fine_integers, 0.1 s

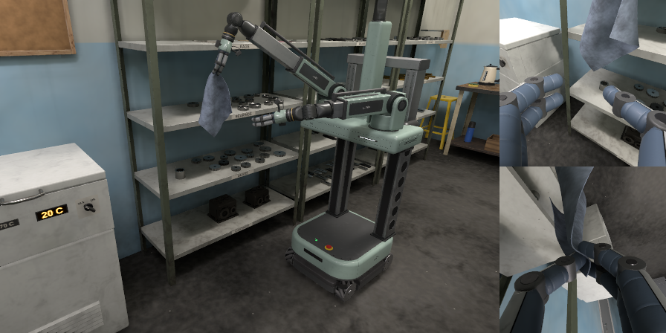R 687 -374 1247, 36 -11 -93, 37 93 3, 0, tips 0 -5 146, 12 3 148, -12 4 147. L 612 -159 1043, 51 -82 -25, -85 -53 0, 43, tips 0 31 145, 12 -29 146, -12 -29 146. Camera 1621 976 1442, -60 -70 -38, -77 64 2
68728,-37400,124707,5294,27034,-555,0,0,-481,14562,1151,305,14778,-1152,436,14697,61249,-15858,104337,18315,-10224,14271,4296,0,3092,14527,1152,-2914,14610,-1152,-2914,14610

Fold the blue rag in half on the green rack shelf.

68729,-37401,124712,5285,27035,-558,0,0,858,13899,1152,-995,14151,-1151,-625,14201,61249,-15859,104336,18315,-10224,14271,4351,0,3122,14533,1152,-2951,14617,-1152,-2951,14617
